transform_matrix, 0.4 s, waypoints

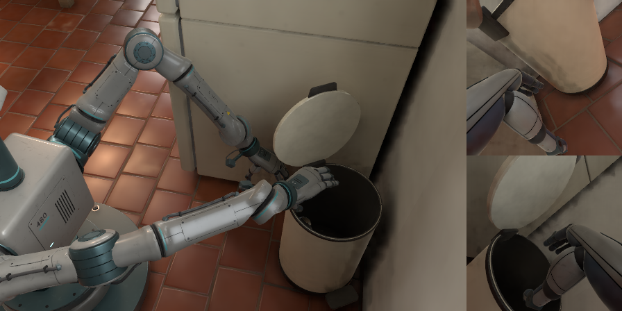R 683 262 411, 33 31 -89, 41 80 44, 85, tips 15 -3 122, 22 97 121, 4 97 123, -13 98 119, -28 96 101. L 540 407 209, 0 0 -100, -100 -4 0, 93, tips 15 10 122, 21 -103 119, 4 -105 123, -13 -106 119, -28 -102 98. Camera 690 -392 1284, -20 62 -76, 95 30 0
right matrix: -0.850 0.408 0.333 0.683 0.508 0.802 0.314 0.262 -0.139 0.436 -0.889 0.411; gripper: 0.085; thumb: 0.015 -0.003 0.122; index: 0.022 0.097 0.121; middle: 0.004 0.097 0.123; ring: -0.013 0.098 0.119; little: -0.028 0.096 0.101
left matrix: 0.041 -0.999 0.002 0.540 -0.999 -0.041 0.002 0.407 -0.002 -0.002 -1.000 0.209; gripper: 0.093; thumb: 0.015 0.010 0.122; index: 0.021 -0.103 0.119; middle: 0.004 -0.105 0.123; ring: -0.013 -0.106 0.119; little: -0.028 -0.102 0.098

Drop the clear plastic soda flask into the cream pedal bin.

right matrix: -0.850 0.408 0.333 0.669 0.508 0.802 0.314 0.249 -0.139 0.436 -0.889 0.436; gripper: 0.086; little: -0.028 0.097 0.101
